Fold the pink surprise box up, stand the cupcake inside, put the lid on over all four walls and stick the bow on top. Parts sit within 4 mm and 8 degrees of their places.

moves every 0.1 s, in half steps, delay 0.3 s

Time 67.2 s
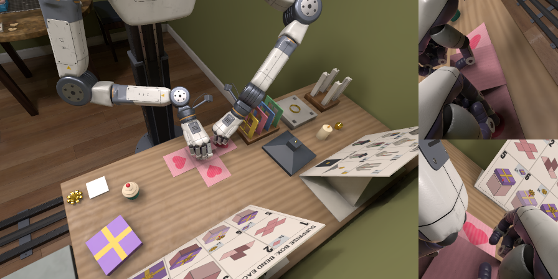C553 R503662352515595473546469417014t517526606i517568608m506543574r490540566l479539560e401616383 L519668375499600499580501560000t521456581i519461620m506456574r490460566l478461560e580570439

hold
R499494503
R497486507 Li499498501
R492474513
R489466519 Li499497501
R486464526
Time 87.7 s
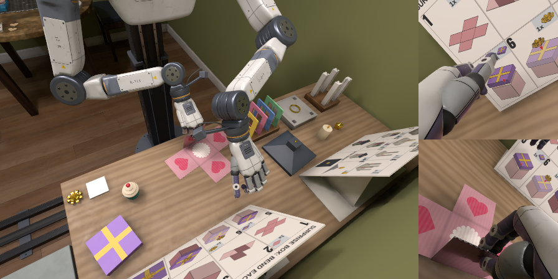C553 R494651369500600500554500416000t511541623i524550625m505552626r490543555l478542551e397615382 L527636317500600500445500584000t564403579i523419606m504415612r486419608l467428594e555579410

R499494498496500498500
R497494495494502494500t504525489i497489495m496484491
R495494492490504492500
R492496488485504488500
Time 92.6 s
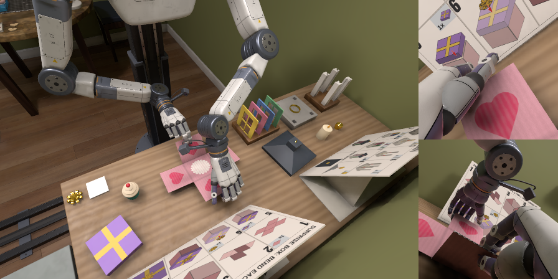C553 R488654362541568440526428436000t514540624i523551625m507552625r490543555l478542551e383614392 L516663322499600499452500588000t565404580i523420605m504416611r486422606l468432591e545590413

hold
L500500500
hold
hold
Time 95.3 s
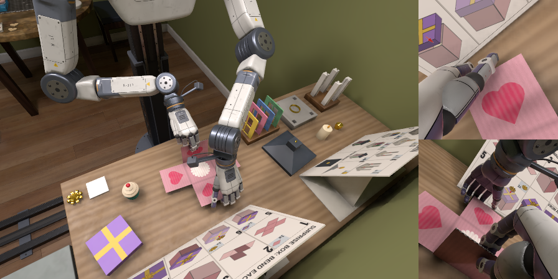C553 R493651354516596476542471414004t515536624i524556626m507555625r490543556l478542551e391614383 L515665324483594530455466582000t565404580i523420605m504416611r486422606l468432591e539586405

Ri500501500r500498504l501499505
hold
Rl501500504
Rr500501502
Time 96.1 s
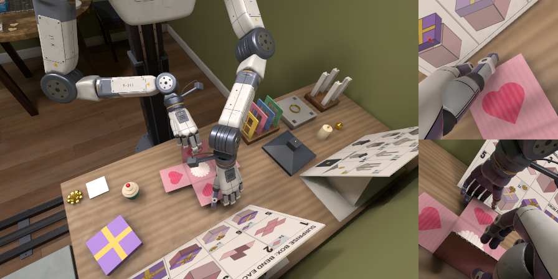C553 R493651354516596476542471414035t515522624i523572625m506572625r490540565l479539560e391614383 L515665324483594530455466582000t565404580i523420605m504416611r486422606l468432591e539586405

R492462503
R494478502
hold
hold
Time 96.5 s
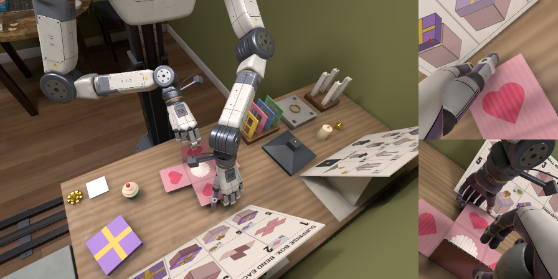C553 R492644355516596476542471414035t515522624i523572625m506572625r490540566l479539560e390614383 L515665324483594530455466582000t565404580i523420605m504416611r486422606l468432591e539586405

hold
R494500499500494500500t500511500i501488500m500489500
R487498494501486502500e472484473
R475494488501476504500t500510500i500494499m500490500
R468492485502470506500t500502500i499496499
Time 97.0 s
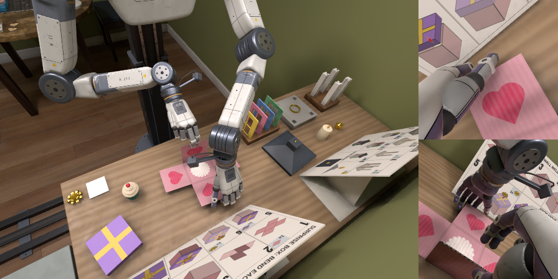C553 R491642355516596476542471414034t515522624i523571625m506572625r490540566l479539560e390614382 L515665324483594530455466582000t565404580i523420605m504416611r486422606l468432591e539586405

R464490481503464508500t500502500i500498500
R462492479503460508500t500501500i499500500
R464492478503458508500t501510497i499496499m500495498r500501498l500500498
R464494478503458508500t500504499i500498499m500498499r500500499l500500499
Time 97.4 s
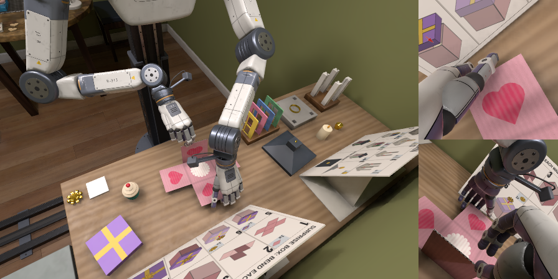C553 R486641353517596479556473422012t515532624i524560625m506560625r490540566l479539560e382609376 L515665324483594530455466582000t565404580i523420605m504416611r486422606l468432591e539586405

R465496475501458509500t501511496i499494498m500494497r500500498l500500498
R465502473502456511500t499498501i500501501m500500501r500500501l500500501
R470508472504456509500t500506498i500498499m500497499r500500499l500500499
R473512470504458509500t499492503i501504502m500504502r500500501l500500501
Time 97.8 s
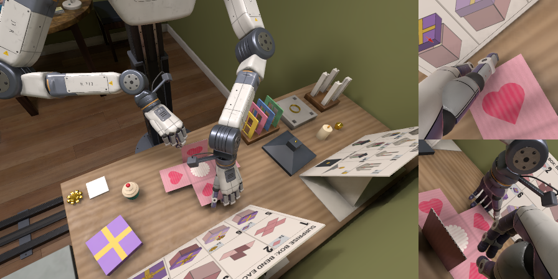C553 R479640349516598485577478441003t516539622i523557624m506556624r490540565l479539559e370597365 L515665324483594530455466582000t565404580i523420605m504416611r486422606l468432591e539586405

R478518467503458508500t499494502i501503501r500500501e490430449
R481522464503458508500
R489526464503458508500m500502501
R495528470503458508500
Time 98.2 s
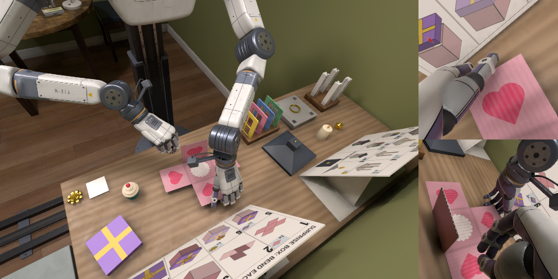C553 R473641344513599491593485466003t515539623i523558625m506556624r490540565l478539559e363582355 L515665324483594530455466582000t565404580i523420605m504416611r486422606l468432591e539586405

R501532473504458509500
R506534480504458509500
R509538485502458511500
R508542487501458509500 L500500500
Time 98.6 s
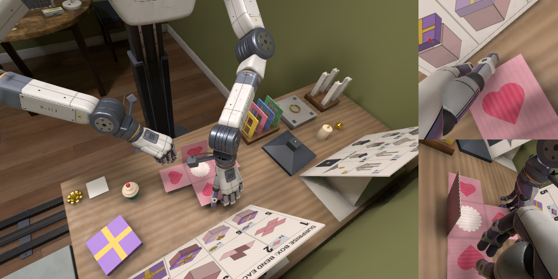C553 R471647337509599495599490493009t515535624i524559625m506559626r490540566l478539559e366571345 L515665324483594530455466582000t565404580i523420605m504416611r486422606l468432591e539586405

R511544491501456509500
R512542492503460508500
R512536497503472505500
R509530499501486502500
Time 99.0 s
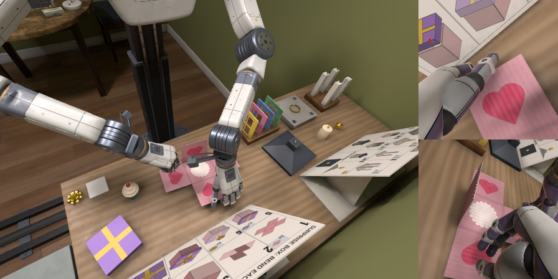C553 R472655334504600499598497522009t515535624i524559625m506559626r490540566l478539559e376566337 L515665324483594530455466582000t565404580i523420605m504416611r486422606l468432591e539586405

R506520501
R504514499500498500500
R503514501
R500516500
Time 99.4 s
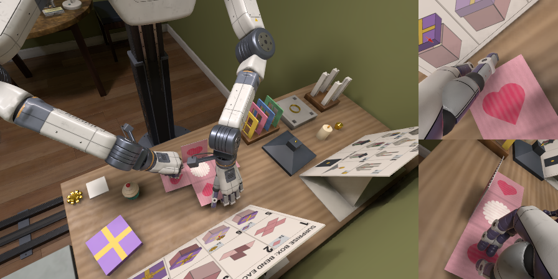C553 R474661333501600500593499537009t515535624i524559625m506559626r490540566l478539559e384571336 L515665324483594530455466582000t565404580i523420605m504416611r486422606l468432591e539586405

R500518500
R500518500
R500520500
R497518499
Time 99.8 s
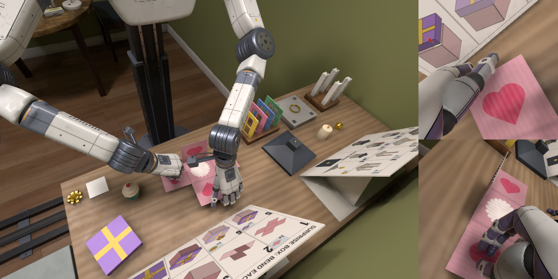C553 R475664333500600501592499538009t515535624i524559625m506559626r490540566l478539559e386573336 L515665324483594530455466582000t565404580i523420605m504416611r486422606l468432591e539586405

R497514499
R497512499
Rt500499501
hold
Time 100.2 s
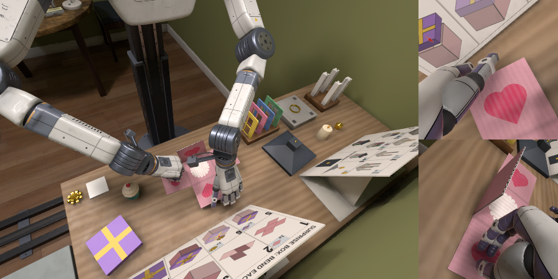C553 R475667333501600501592499538009t515535624i524559625m506559625r490540566l478539559e387575337 L515665324483594530455466582000t565404580i523419605m504416611r486422606l468432591e539586405

hold
L503496501500508500500
L504490502500514500500
L503482505500518500500e523488502
Rt500498500m500500499 L499476506502520499500i500501500
L495472511500520500500
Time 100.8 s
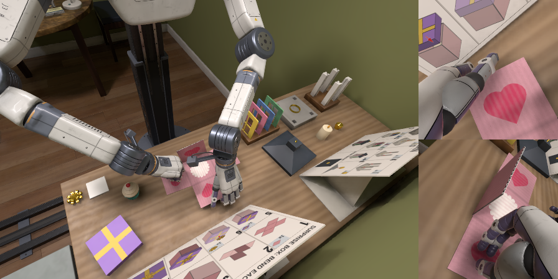C553 R475667333501600500593499538008t515536624i524559625m506559625r490540566l478539559e387575337 L515665324483594530456466583000t565404580i523419605m504416611r486422606l468432591e539586405

Rt500497501 L490470514500520500500
Rt499497501 L490472518500518500500
Rt500502500i500499500m500499500 L489472519500516500500
Rt501509497i499495499m500496499r500500497l501501498 L488478522500512500500
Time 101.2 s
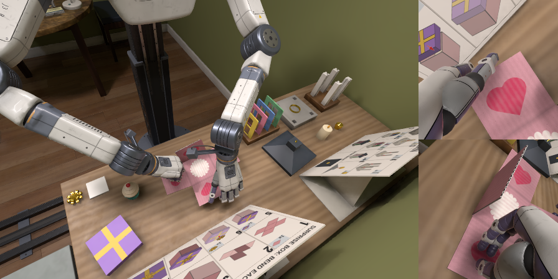C553 R475667333500600500593499538008t515535624i524559625m506559625r490540566l478539559e387575337 L515660326488594532467466588000t565404580i523419605m504416611r486422606l468432591e544584406

Rt501514496i499493498m500494498 L485482524500508500500i500502500
Rt501512496i499495498r500500497l501500497 L484486530t501501500
Rt500504499i500499500m500499500r500500497l500500498 L485488532
Rt499490503i501506502m500505502r500500502l500500502 L486490530
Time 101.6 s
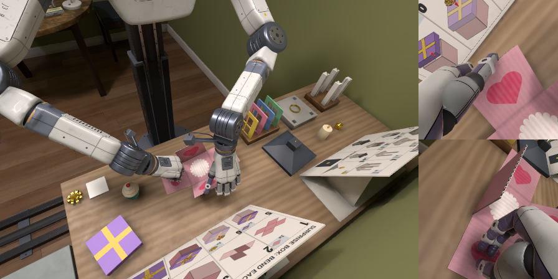C553 R475667333500600500593500538006t516536624i524558625m506557624r490540565l479539559e387575337 L513655330492594532477467591000t565404580i523419605m504416611r486422606l468432591e549583409

Ri501507503r500501503l500499504 L488492525t499500500
Rt499491503i501508503l500499503 L493496514
Rt499490503i501509503m500504502r500500502l500500501
Rt499490502
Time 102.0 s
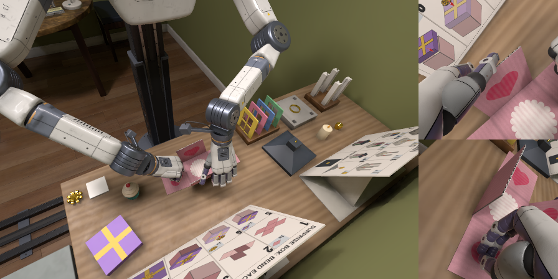C553 R475667333501600501592499538000t516543622i523554624m506555624r490540562l479540556e387576337 L510652336492594532478467592000t565405580i523420605m504416611r486422606l468432591e552584412

Rt499490502i502509502
Rt499490502
Rt500491502i502508502 Li500500499
Rt500491502m500502501
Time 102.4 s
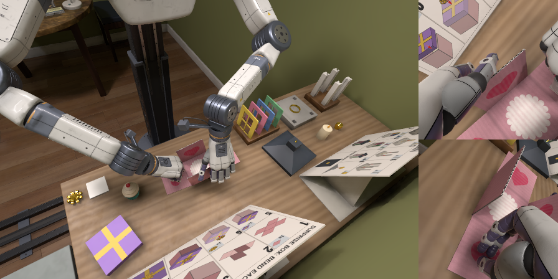C553 R475667333501600501593499538004t515539623i523557625m506558625r490540566l479539559e387575337 L509652338492594533478467592000t564405580i523420605m504416611r486422606l468432591e553584413

Rm500502501
Rt499492502 L499502496
hold
hold
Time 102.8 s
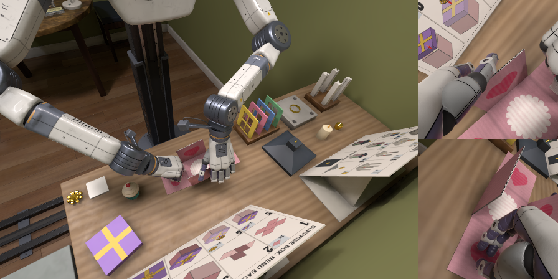C553 R475667333501600501593499538009t515535624i524560626m506559625r490540566l479539559e387575337 L509652338492594533478466592000t564405580i523420605m504416611r486422606l468432591e553584413

hold
L497508502i500500501
Ri500504501 L493516507503502501500
Ri500503501 L493522512
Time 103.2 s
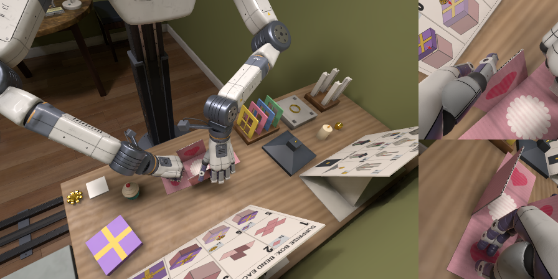C553 R475667333501600501593499538011t515534624i524561626m506560626r490540566l479539559e387575337 L509652337492594533478466592000t564405580i523420604m504416611r486422606l468432591e553584413

Rm501500500 L494518513
Ri500502500 L494514516i500501500
Rt499494501 L492510520
L489510524e509504511
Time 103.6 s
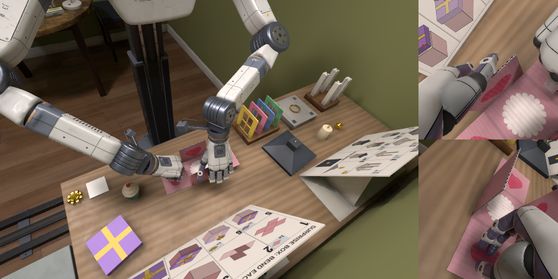C553 R475667333501600501593499538011t515534625i524561626m506560626r490540566l479539559e387575337 L508654339492594534479465591000t564405580i523419605m504416611r486422606l468432591e552585413

Ri501500500m499500499 L489508527i500501500
L488510525
Rt499495502i500499500 L488510525i500502499
L488512525
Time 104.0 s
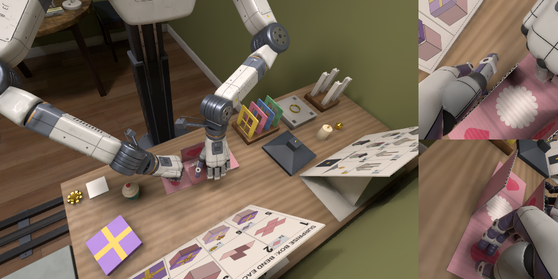C553 R475667333501600500593499538012t515534624i524562626m507560626r490540566l479539559e387575337 L506656343492594534479466592000t564405580i523419605m504416611r486422606l468432591e553587416

Ri500499500m500499501 L489510524
Ri500498500 L492512520i500499500
L495514515
Rt498495501 L496516512m501501500
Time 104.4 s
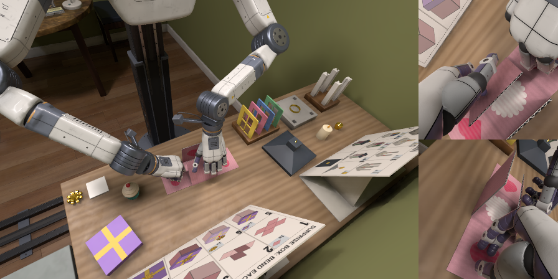C553 R475666333501600500593499538011t515534625i524561626m506560625r490540566l479539559e387575337 L504658349492594533479466592000t564405580i523421604m504415611r486422606l468432591e554588418

R494514499500500500500 L497512509
Rt498495500 L496508508
L495504503
L498504501
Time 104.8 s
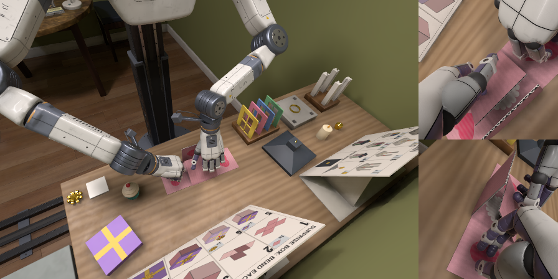C553 R475666333500600500593499538009t515534625i524559626m506559626r490540566l479539559e387575337 L503660352492594534479466591000t564405580i523420604m505416611r486422606l468432591e555590420

hold
Rm500501500
Lm499500500
Ri499501500
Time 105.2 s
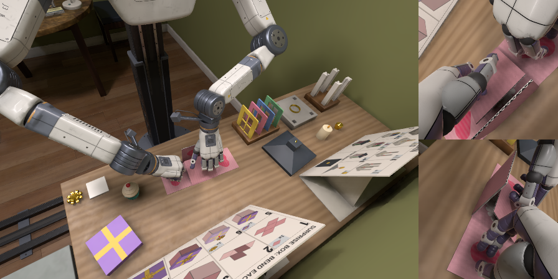C553 R475667333501600500593499538009t515534624i524558626m506558626r490540566l479539559e387575337 L502661353492594534479466591000t564405580i523420604m505416611r486422606l468432591e555590421

Rt499496501
hold
hold
hold
Ri501500500
hold
Rt499496502 Lm500499500
hold
hold
Rt499496501
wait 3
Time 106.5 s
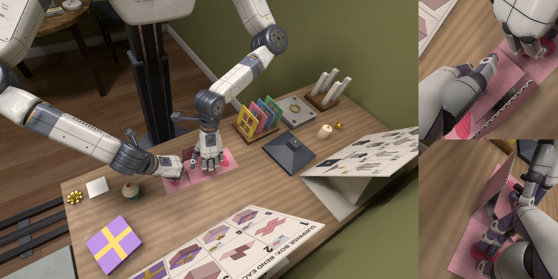C553 R475666333500600500593500538009t515535625i524559625m506559625r490540566l479539559e387575337 L502661353492594534479466591000t564405580i523420604m505416611r486422606l468432591e555590421

hold
hold
Rt498495500 Lm501500501
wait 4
Ri500501500 L499502498
hold
Lm499500500
hold
hold
Rt499496502m501500500
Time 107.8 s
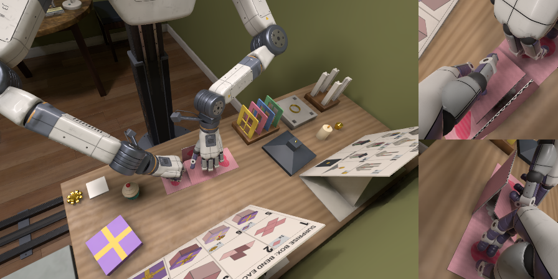C553 R475667333501600500593499538009t515534624i524559625m506559625r490540566l479539559e387575337 L502661353492594534479466591000t564405580i523420604m505416611r486422606l468432591e555590421

hold
hold
hold
Rm499500500
Rt498495501
hold
Lm501500500
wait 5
Lm499500500
hold
Rt498495500
hold
Rt498494501
Lm500499501
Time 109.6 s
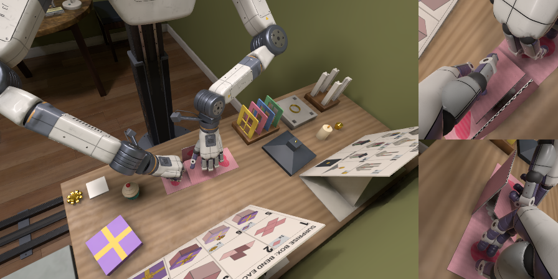C553 R475667333500600500593500538009t515535625i524559625m506559625r490540566l479539559e387575337 L502661353492594534479466591000t564405580i523420604m505416611r486422606l468432591e555590421

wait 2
Rt499495501
hold
Lm501500500
hold
Rt499495502
L501500497
L501496494
L503488491
L506482484497498499500
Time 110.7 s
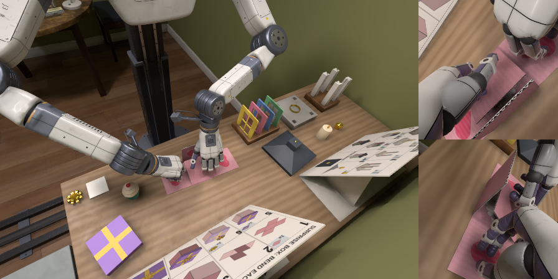C553 R475667333501600500593499538009t515534624i524559625m506559625r490540566l479539559e387575337 L502661353492594534479466591000t564405580i523420604m505416611r486422606l468432591e555590421

L507478478492496498500m499499500
L511478473491494497500
L514476470491494497500
L514476462492494498500m500501500e503484486
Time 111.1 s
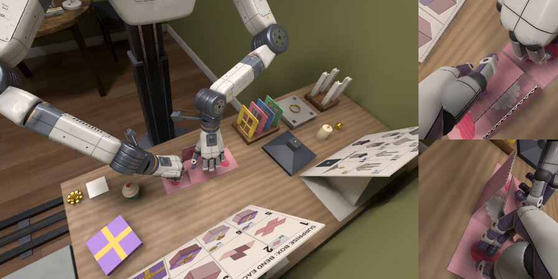C553 R475667333501600500593499538009t515535625i524559625m506559625r490540566l479539559e387575337 L503658351492594532478467592000t564405580i523420604m505416611r486422606l468432591e555590421

L513480458490496499500
L515484457489496498500
L516488459491496497500
L514486462491494497500
